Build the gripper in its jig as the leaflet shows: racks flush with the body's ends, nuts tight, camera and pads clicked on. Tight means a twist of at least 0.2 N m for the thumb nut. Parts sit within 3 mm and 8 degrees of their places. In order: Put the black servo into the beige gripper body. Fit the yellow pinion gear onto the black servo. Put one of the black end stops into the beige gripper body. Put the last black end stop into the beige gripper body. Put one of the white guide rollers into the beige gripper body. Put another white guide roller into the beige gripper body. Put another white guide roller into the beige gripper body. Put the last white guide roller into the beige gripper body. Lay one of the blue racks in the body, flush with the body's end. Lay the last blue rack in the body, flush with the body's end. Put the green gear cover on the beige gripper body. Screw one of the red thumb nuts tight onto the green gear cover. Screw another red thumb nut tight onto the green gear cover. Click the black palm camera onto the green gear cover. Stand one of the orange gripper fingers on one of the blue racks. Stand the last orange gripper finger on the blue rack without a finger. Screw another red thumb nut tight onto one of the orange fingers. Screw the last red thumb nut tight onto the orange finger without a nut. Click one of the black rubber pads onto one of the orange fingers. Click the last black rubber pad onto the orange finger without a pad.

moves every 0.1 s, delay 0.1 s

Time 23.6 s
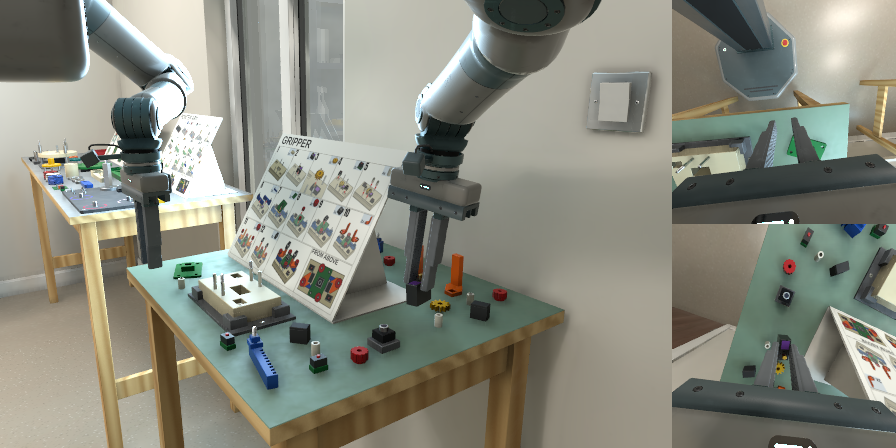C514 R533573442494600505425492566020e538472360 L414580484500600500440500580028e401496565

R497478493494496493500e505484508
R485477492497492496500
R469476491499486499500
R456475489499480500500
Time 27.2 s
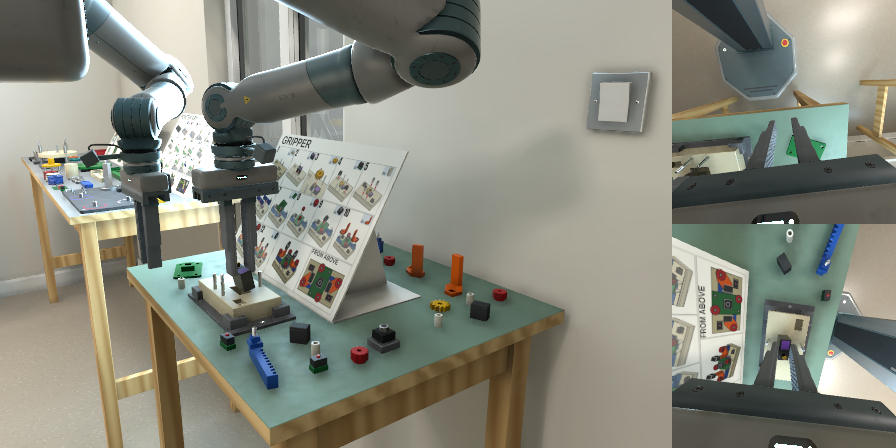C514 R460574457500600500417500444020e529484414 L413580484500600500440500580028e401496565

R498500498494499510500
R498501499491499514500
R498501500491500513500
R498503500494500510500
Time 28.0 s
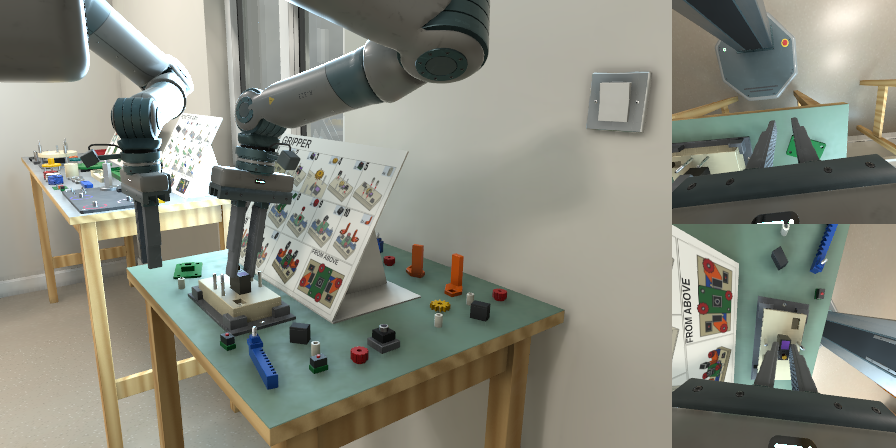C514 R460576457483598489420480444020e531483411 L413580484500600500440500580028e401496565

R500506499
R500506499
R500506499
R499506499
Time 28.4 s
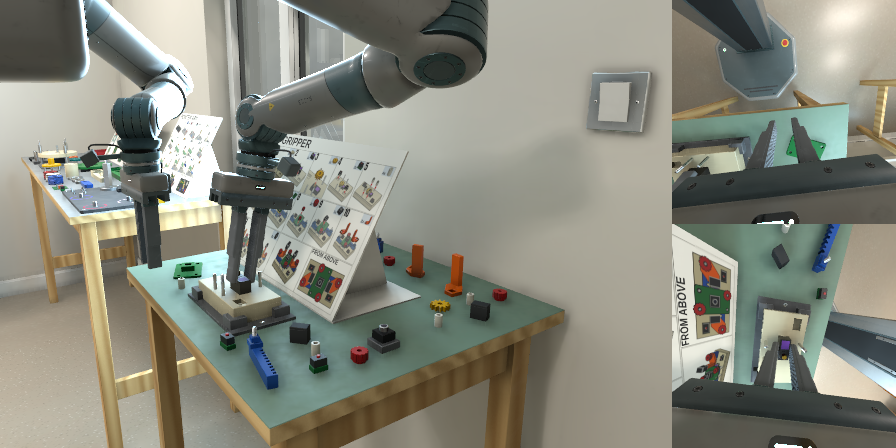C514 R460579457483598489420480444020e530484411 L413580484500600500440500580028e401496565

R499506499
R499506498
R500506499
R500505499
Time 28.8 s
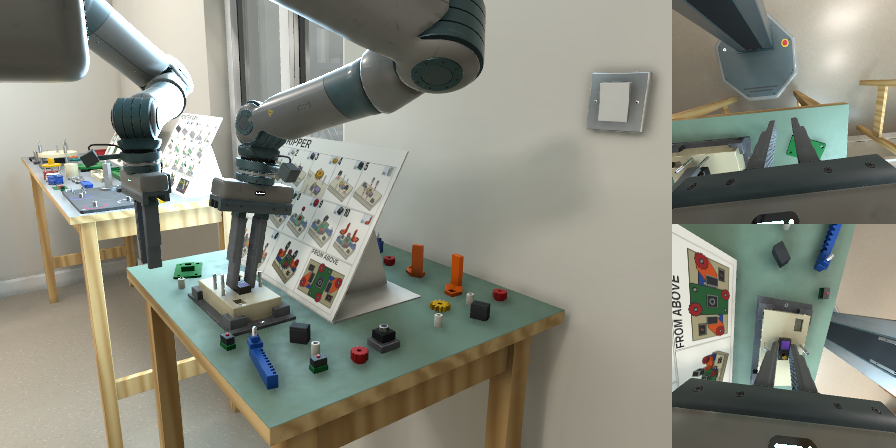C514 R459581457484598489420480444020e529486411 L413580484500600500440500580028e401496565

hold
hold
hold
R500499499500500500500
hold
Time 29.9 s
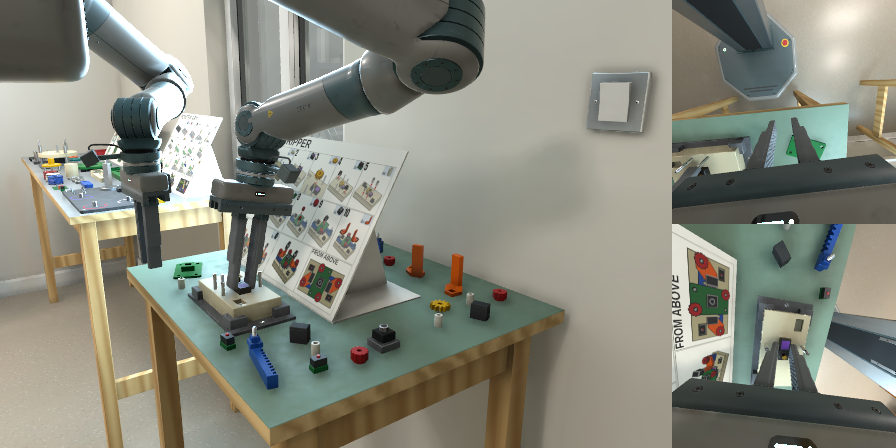C514 R460581457484598489419481444020e530486411 L413580484500600500440500580028e401496566

R499494499
R499491499
R499488499
R499488499
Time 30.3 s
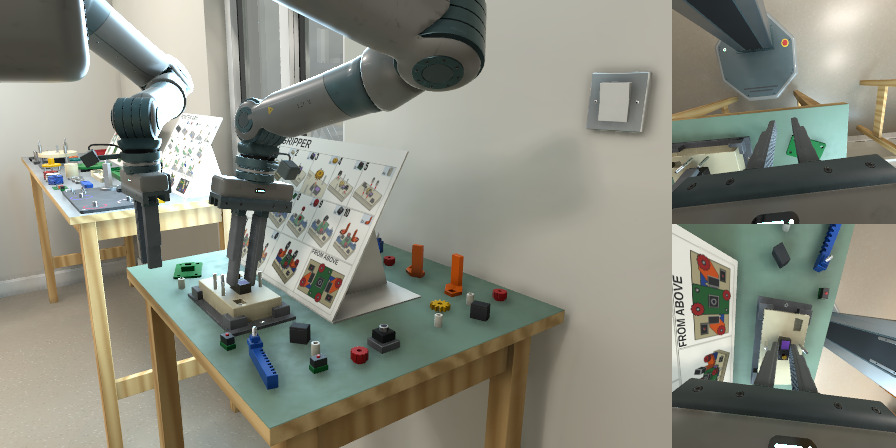C514 R459579457484598489419481444020e530484411 L413580484500600500440500580028e401496565

R500488499
R500489499
R500490499
R499493499
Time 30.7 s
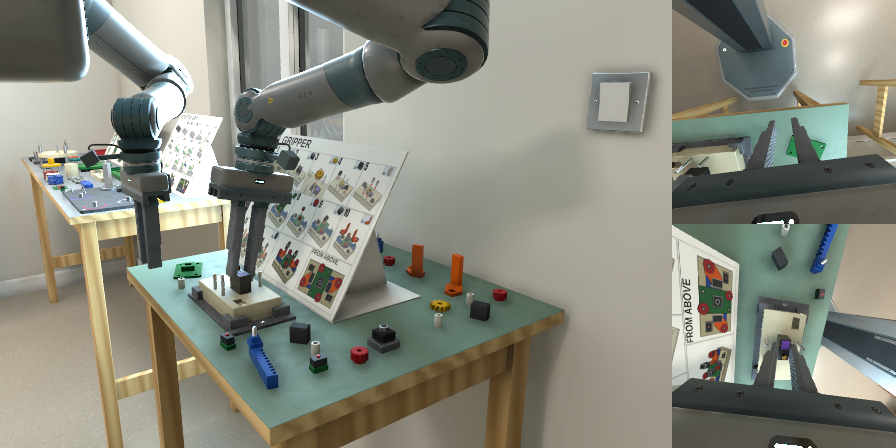C514 R460575457484598489419481444020e531482411 L413580484500600500440500580028e401496565

hold
R499498499
hold
hold
hold
hold
R499499499
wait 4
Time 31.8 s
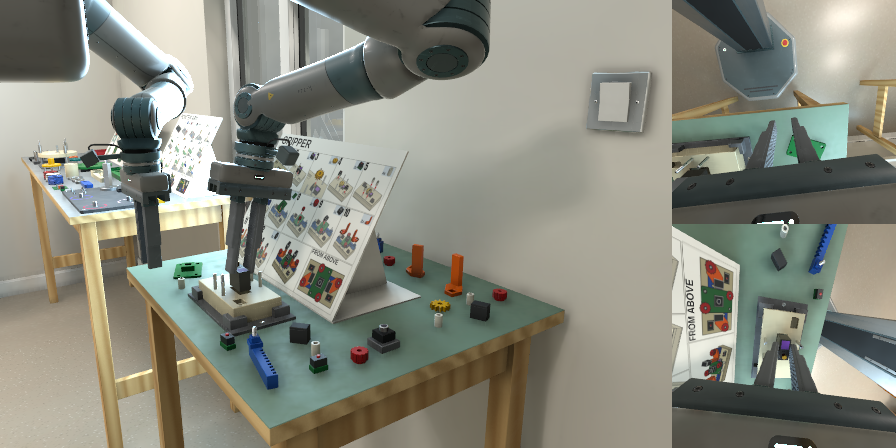C514 R459574457484598489419481444020e531482412 L413580484500600500440500580028e401496565

hold
R499501499
R500503499
R500504499500501500500
R500505499
R499505499
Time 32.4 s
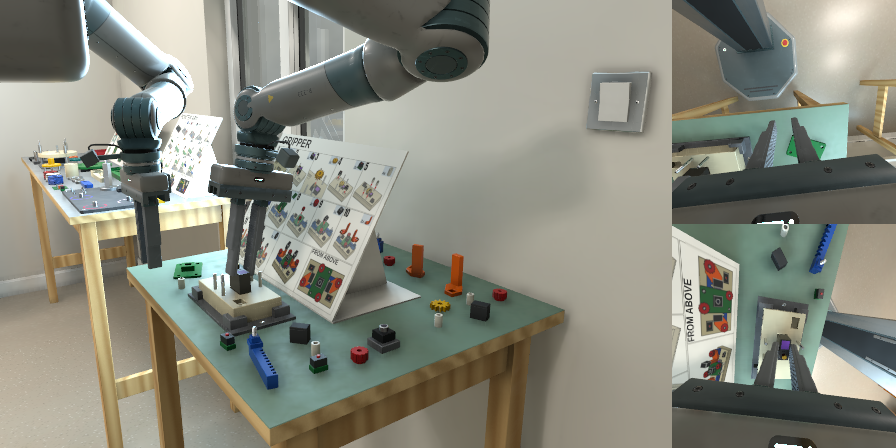C514 R460575457484598489419480445020e531483411 L413580484500600500440500580028e401496565

R499506499
R499505499
R500506499
R500505499
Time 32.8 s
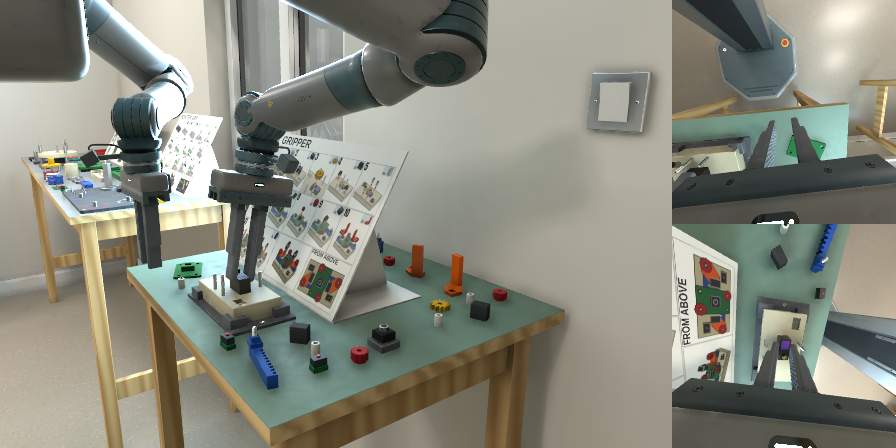C514 R459578457484598489419480445020e530484411 L413580484500600500440500580028e401496565

R500506499
R499506499
R499506499
R499505499
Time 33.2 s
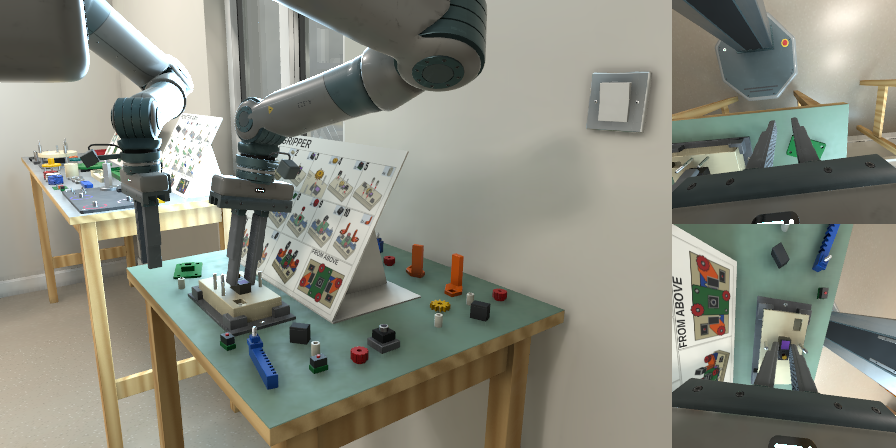C514 R459580457484598489419480445020e530485411 L413580484500600500440500580028e401496565

R500505499
R500505499
R500506499
hold
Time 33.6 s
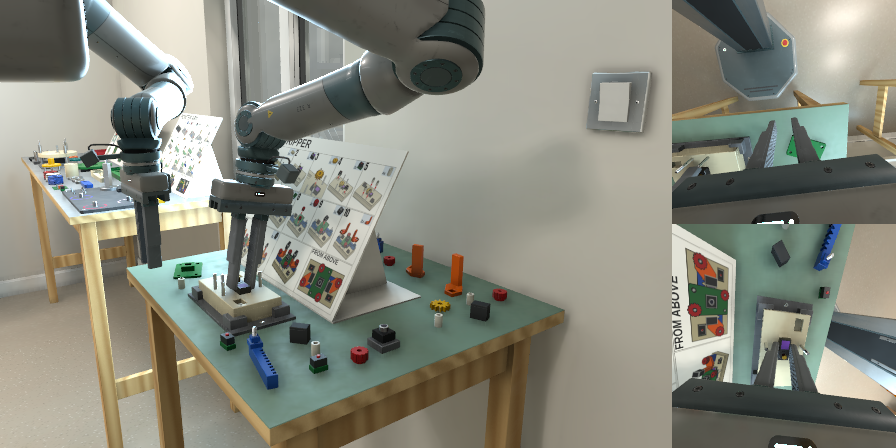C514 R459581457484598489419481445020e529486411 L413580484500600500440500580028e401496565

R500499499
hold
hold
hold
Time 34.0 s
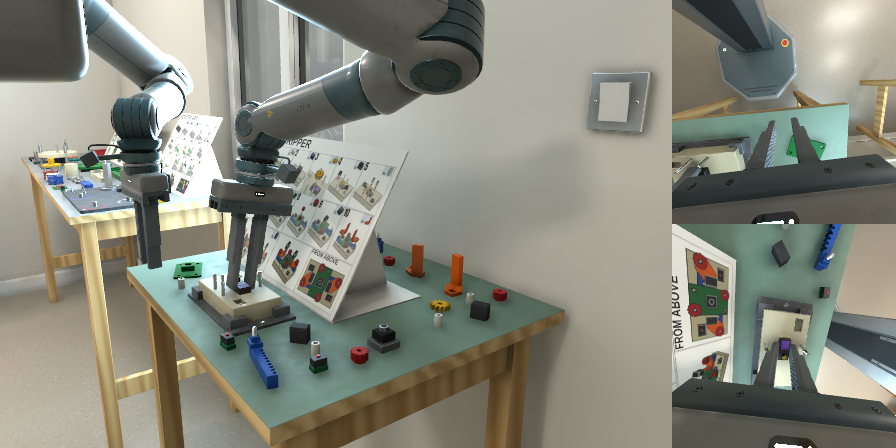C514 R459581457484598489419480445020e529486411 L414580484500600500440500580028e401496565

hold
hold
R499498499
R499496499
R499493499
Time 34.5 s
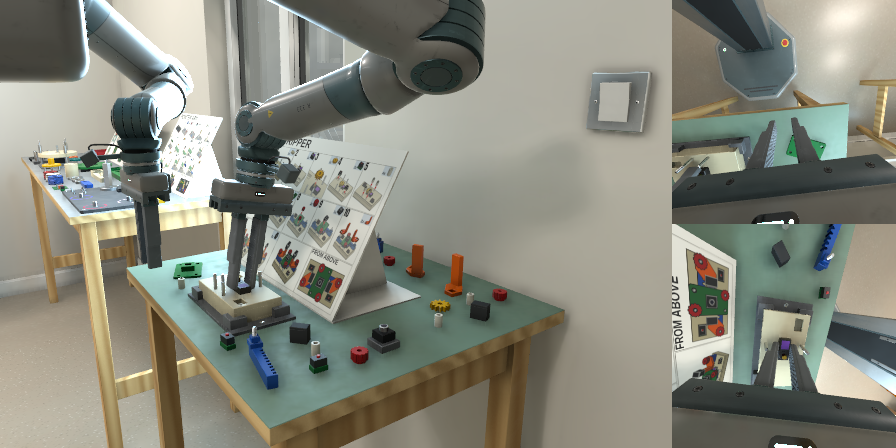C514 R459581457484598489419480445020e530486411 L413580484500600500440500580028e401496565

R499491499
R500489499
R500488499
R500488499
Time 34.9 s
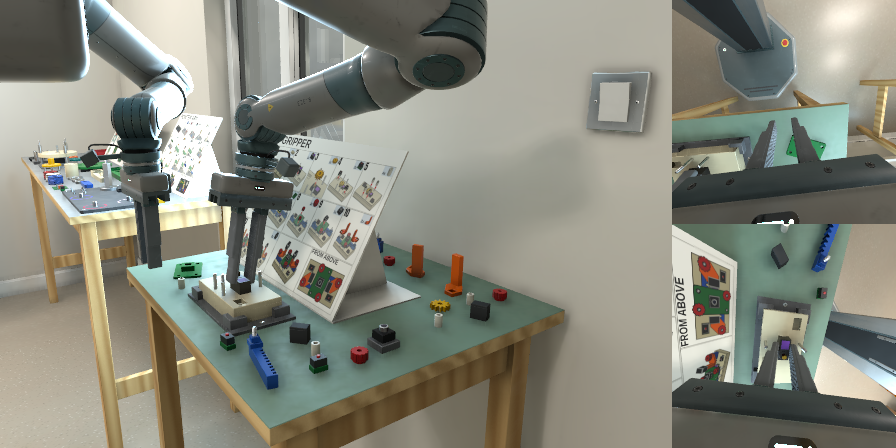C514 R460577457484598489419481445020e530484411 L413580484500600500440500580028e401496565

R499489499
R499491499
R499493499
hold
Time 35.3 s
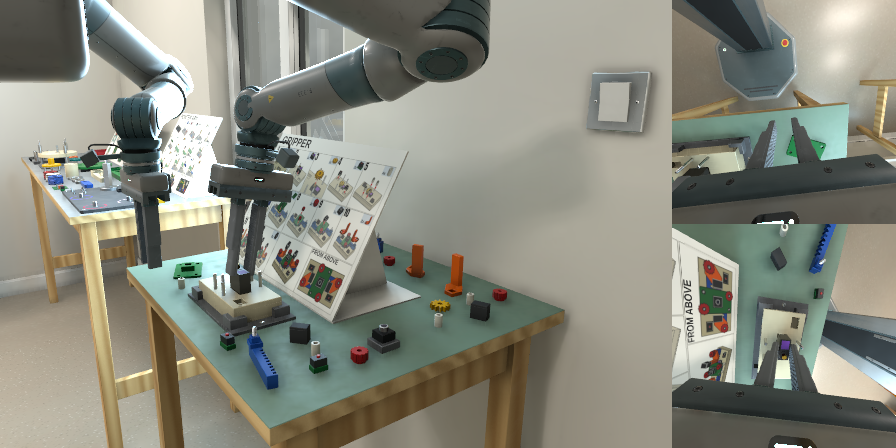C514 R459574457484598489419481445020e531482411 L413580484500600500440500580028e401496565

hold
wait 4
R500500499
R500502499
R500504499
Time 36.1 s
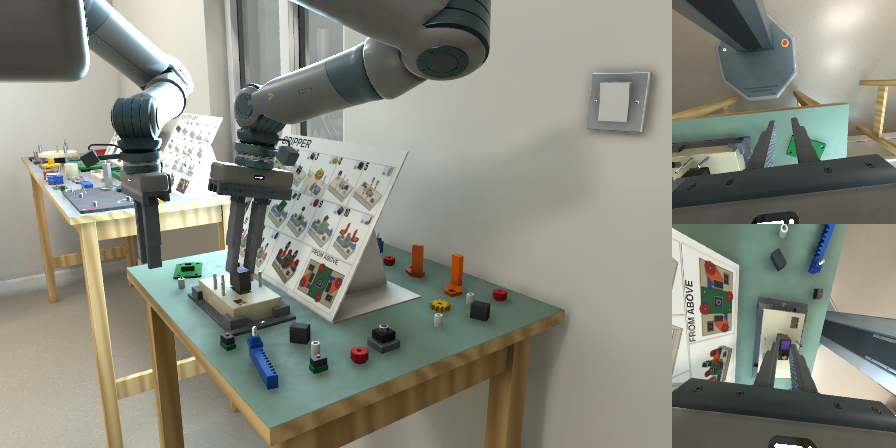C514 R460574457484598489419480445020e531482411 L413580484500600500440500580028e401496565

R500505499
R499505499
R499505499
R499506499
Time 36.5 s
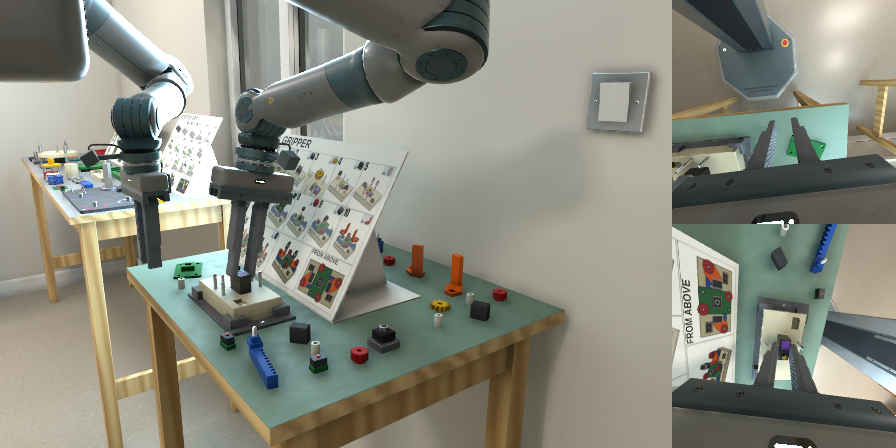C514 R460576457484598489419480445020e531483411 L413580484500600500440500580028e401496565

R500506499
R500506499
R500506499
R499506499
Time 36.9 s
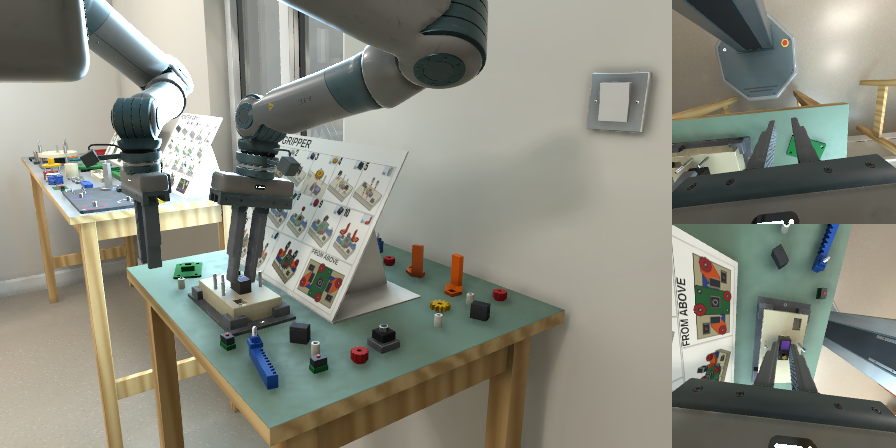C514 R460579457484598489419480445020e530485411 L413580484500600500440500580028e401496565

R499505499
R499505499
R500505499
R500506499
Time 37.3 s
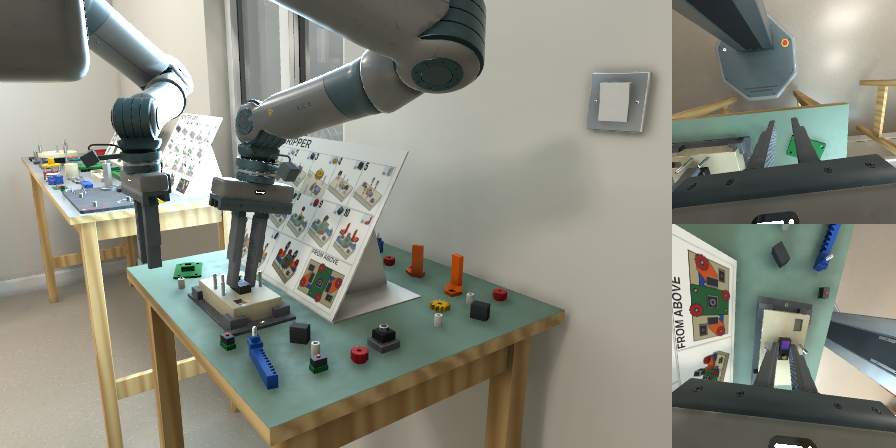C514 R460581457484598489419480445020e530486411 L413580484500600500440500580028e401496565

R500506499
R500506499
R500499499
hold
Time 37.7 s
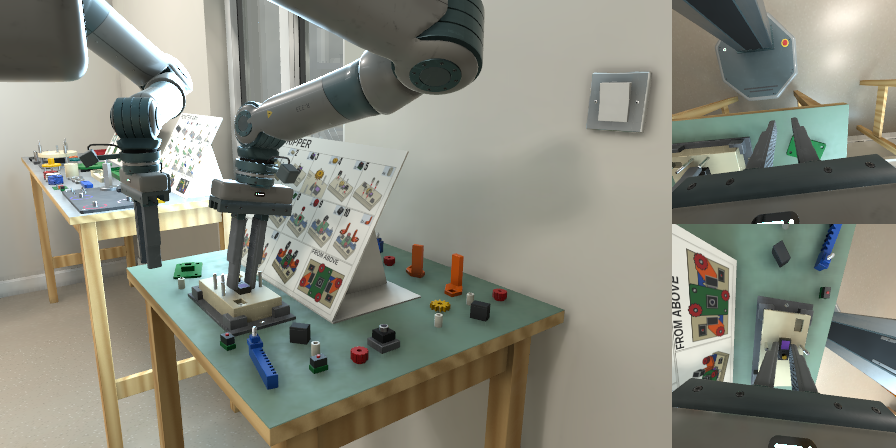C514 R460581457484598490419481445020e529486411 L413580484500600500440500580028e401496565

hold
hold
hold
hold
R499500499500500500510
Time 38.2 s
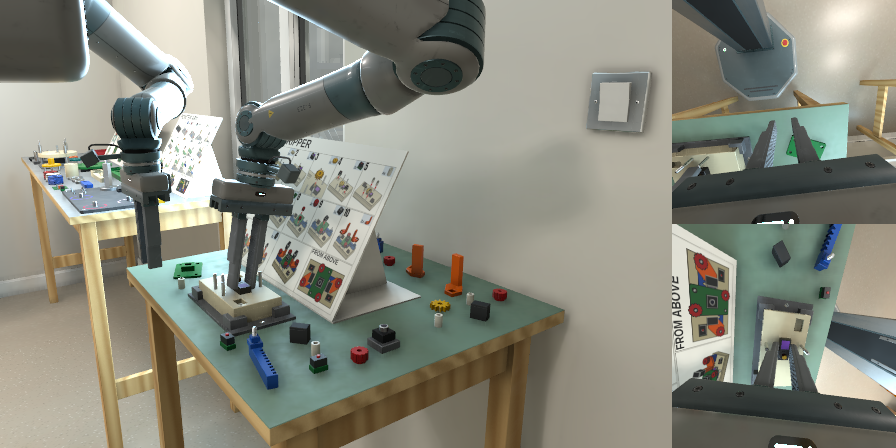C514 R460581457484598489419480445020e530486411 L413580484500600500440500580028e401496566

R499500499500500500506
hold
hold
hold
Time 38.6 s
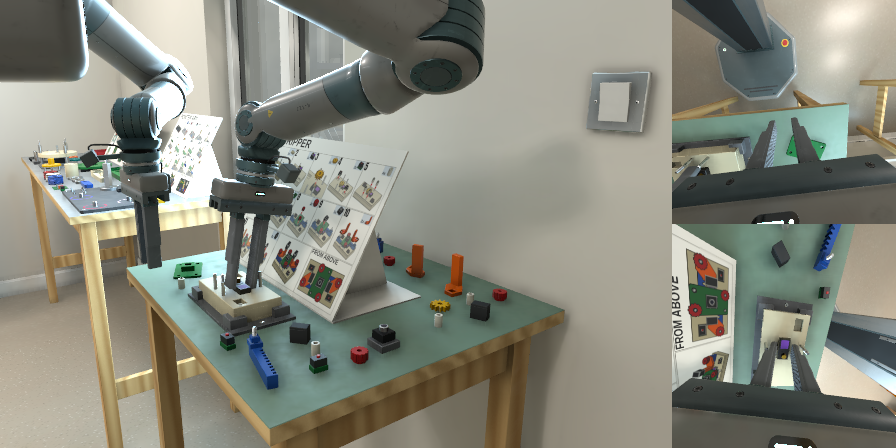C514 R459581457484598489419480445026e529486411 L413580484500600500440500580028e401496565

R500500499
hold
R500497499
R500493499
R500486499
R499481499
R499476499
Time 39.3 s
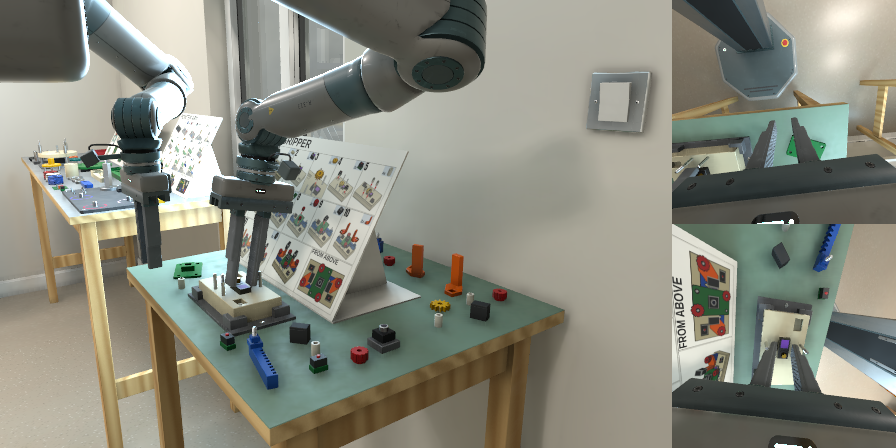C514 R460578457484598489419480445026e530484411 L414580484500600500440500580028e401496565

R500474499501501498500
R503475496504504494500
R507479492506509489524
R513484484507518487500
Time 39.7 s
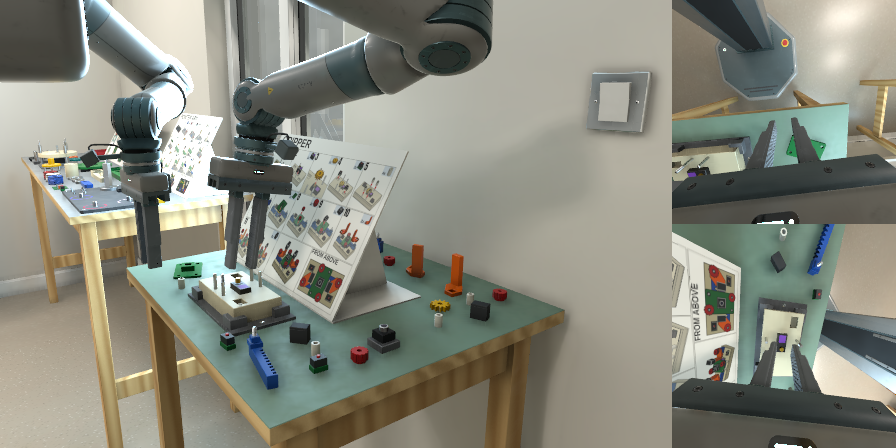C514 R460570457487599492417485446026e532479411 L413580484500600500440500580028e401496565

R519488476507528487500
R523490468505537491500
R525491463503543495500
R526491462501545498500
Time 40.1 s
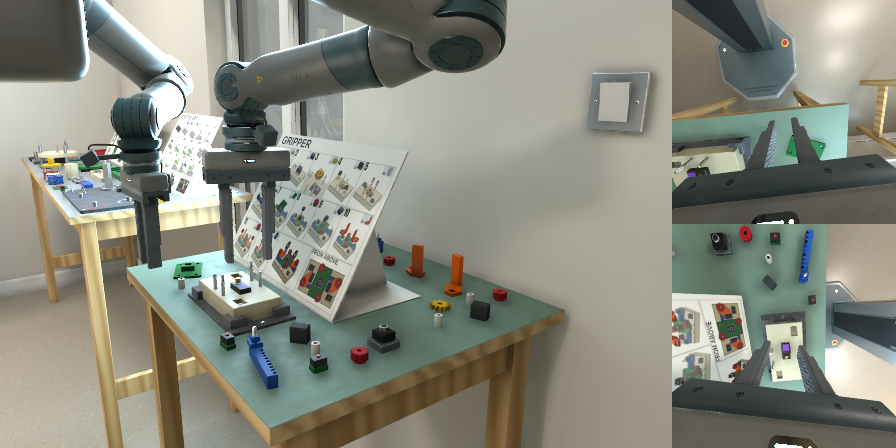C514 R467566449499600501403500475050e535481398 L413580484500600500440500580028e401496566

R526492462500546500500
R526492465500547500500
R525492467499547500500
R525492471499547500500
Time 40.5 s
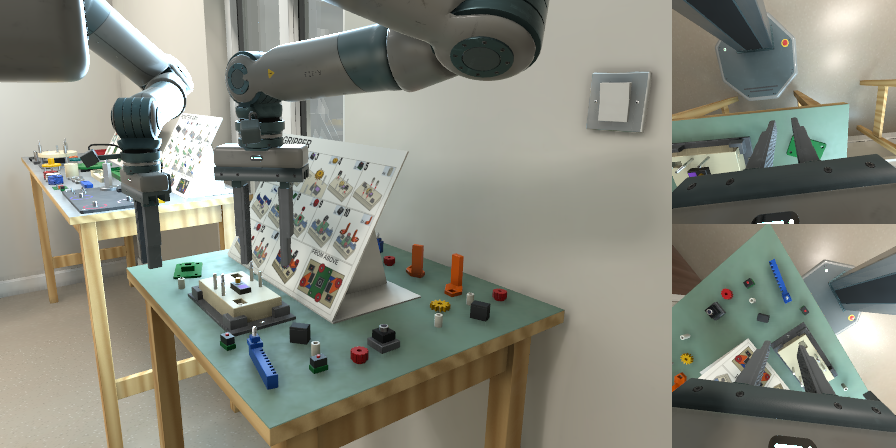C514 R476563437500600502404500529050e537482377 L414580484500600500440500580028e401496566

R525493473499547500500
R526493476500547499500
R526494477500547499500
R526494480500547499500
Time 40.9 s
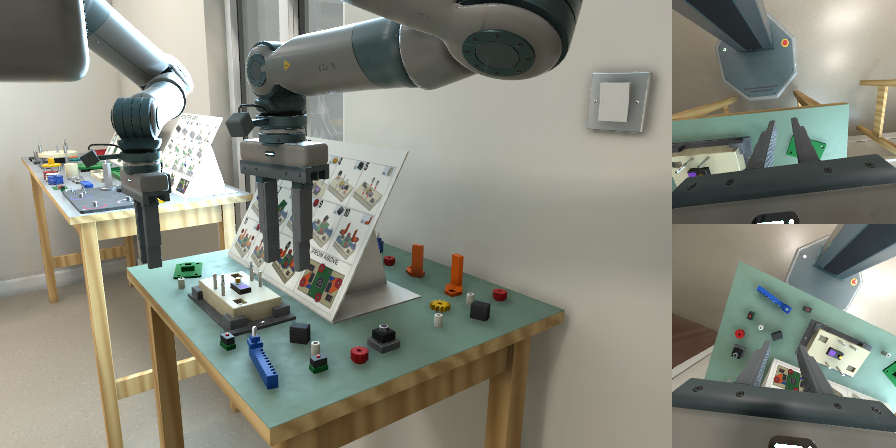C514 R484561429501600501433500574050e536482361 L414580484500600500440500580028e401496566

R526494482500547500500
R525494486500547500500e495492468
R526494488500546500500
R525494491500546500500
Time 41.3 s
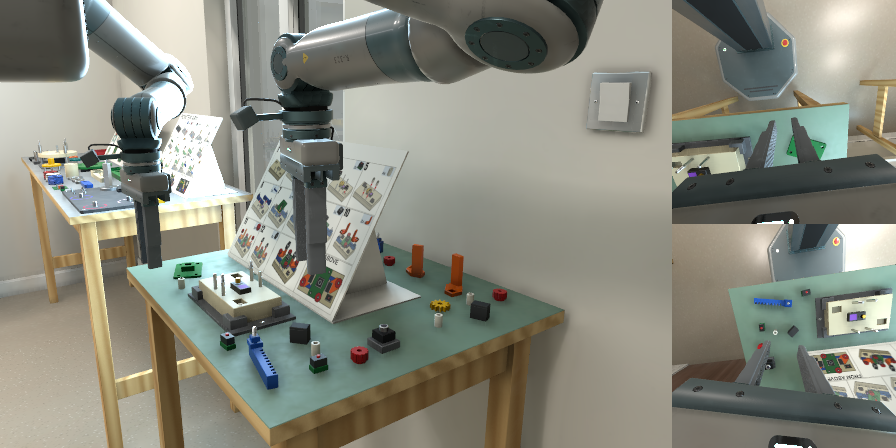C514 R493559423501600500481500598050e534480349 L414580484500600500440500580028e401496566

R525494493500547500500
R525494496500547499500
R526494498500547499500
R526495500500547499500
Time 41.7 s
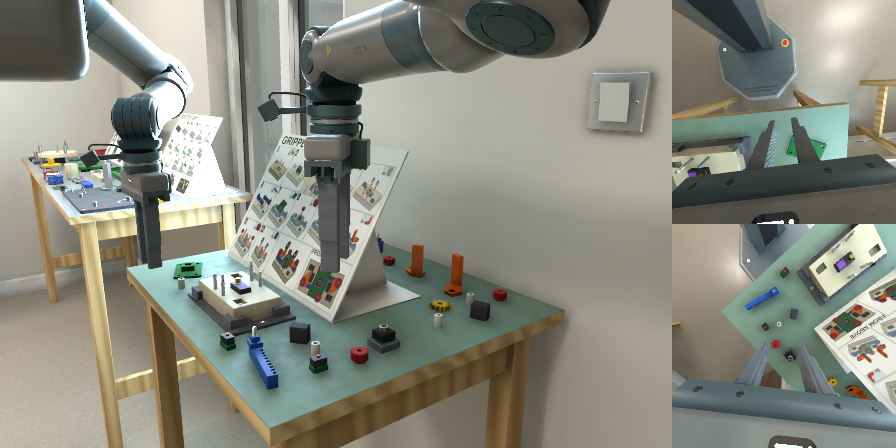C514 R502558421501600499535500594050e532479343 L414580484500600500440500580028e401496565

R525495502500547500500
R525494505500547500500e500498499
R525494508500546500500e502498502
R526493511500546499500e503499506
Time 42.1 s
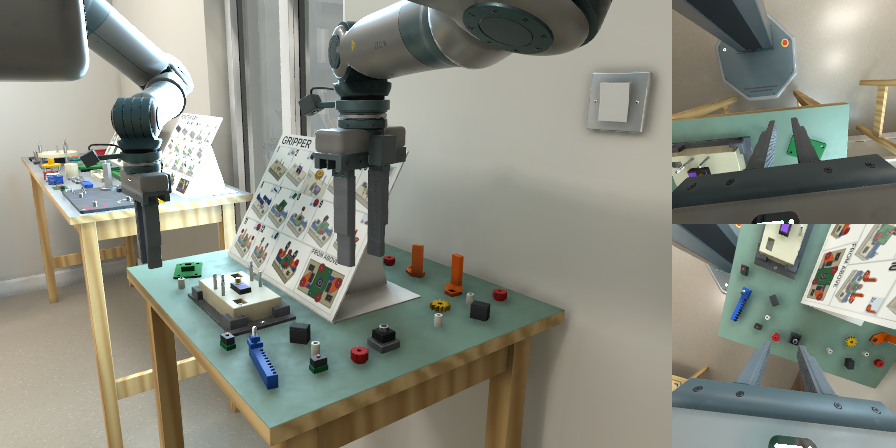C514 R511556422500600499578501562050e531479341 L414580484500600500440500580028e401496565

R525493514500547499500
R525493516500547499500
R525493518500547499500
R525493520500547499500
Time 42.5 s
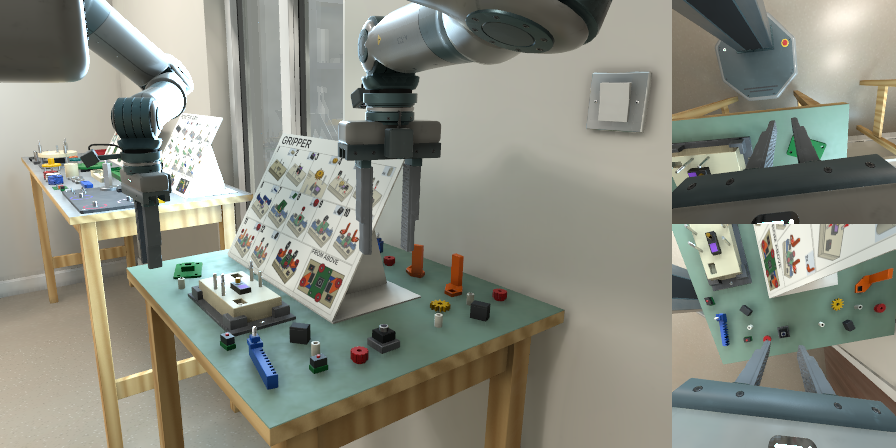C514 R520554426499600499599501513050e532480344 L414580484500600500440500580028e401496566

R525493523500547500500
R525493526500547500500
R525492528500547499500
R525492531500547499500e506504529
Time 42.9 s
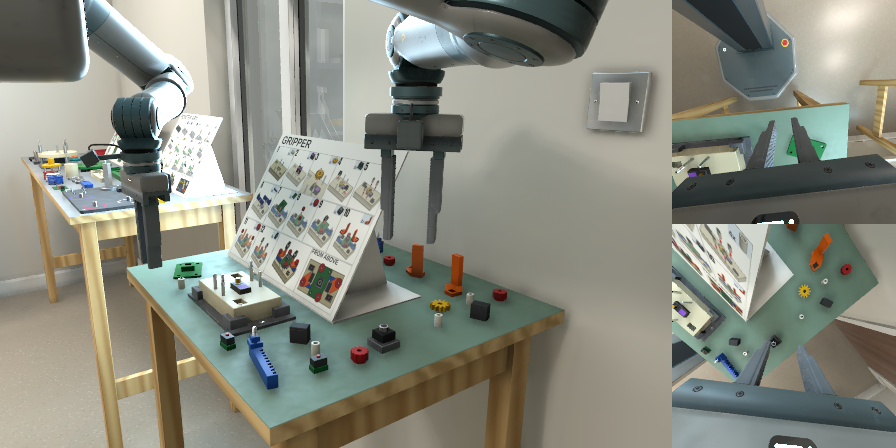C514 R529552434498600499591501459050e534482351 L414580484500600500440500580028e401496565

R525492533500546499500
R526494535500546499500
R524499535500545499500
R521511533500540499500
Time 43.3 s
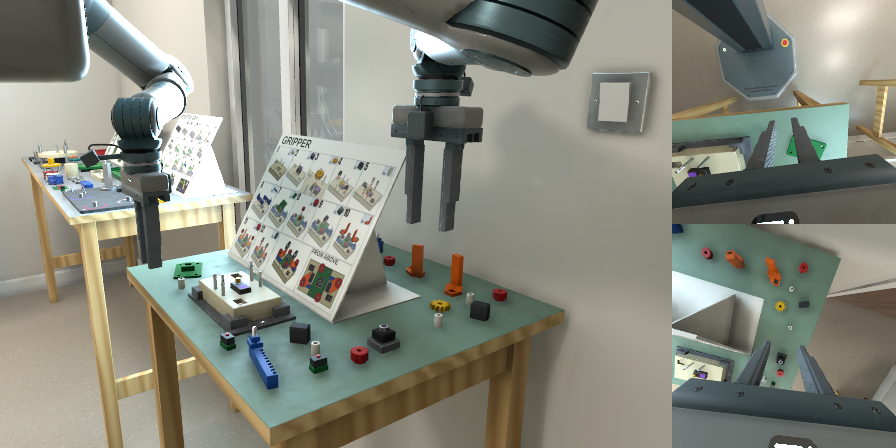C514 R537550445498600499557500418050e535484362 L414580484500600500440500580028e401496565

R517524528500533499500
R512538520501523499500
R508547514501516499500
R505548508501510499500
